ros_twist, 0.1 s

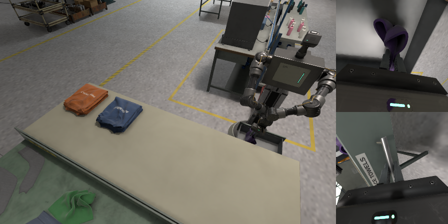R 358 -21 704, 85 5 -52, -52 -3 -85, 11. L 515 -73 781, 6 -17 -98, 5 -98 17, 13. Base. Camera 1693 -257 2016, -61 -34 -72, -50 86 2

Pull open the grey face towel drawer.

right_twist: {linear: {x: 0.000, y: 0.000, z: 0.000}, angular: {x: 0.00, y: 0.00, z: 0.00}}
right_gripper: {position: 0.005}
left_twist: {linear: {x: -0.001, y: 0.061, z: -0.046}, angular: {x: -0.12, y: 0.05, z: -0.05}}
left_gripper: {position: 0.008}
cmd_vel: {linear: {x: 0.000, y: 0.000}, angular: {z: 0.00}}
